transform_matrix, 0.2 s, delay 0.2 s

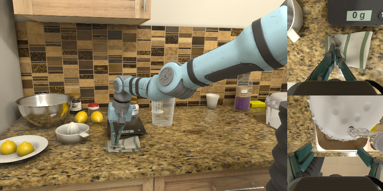R 521 -388 211, 0 0 -100, 0 -100 0, 120. L 500 525 37, 21 14 -97, 4 -99 -14, 2. Camera -280 552 401, 96 -17 -24, -17 -99 2
right matrix: 1.000 0.000 -0.001 0.521 0.000 -1.000 0.000 -0.388 -0.001 0.000 -1.000 0.211; gripper: 0.120
left matrix: 0.976 0.045 0.214 0.500 0.014 -0.990 0.142 0.525 0.218 -0.136 -0.966 0.037; gripper: 0.002

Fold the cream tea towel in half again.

right matrix: 1.000 0.000 0.000 0.521 0.000 -1.000 0.000 -0.387 0.000 0.000 -1.000 0.211
left matrix: 0.995 0.032 0.094 0.501 0.027 -0.998 0.063 0.495 0.096 -0.060 -0.994 0.086; gripper: 0.000
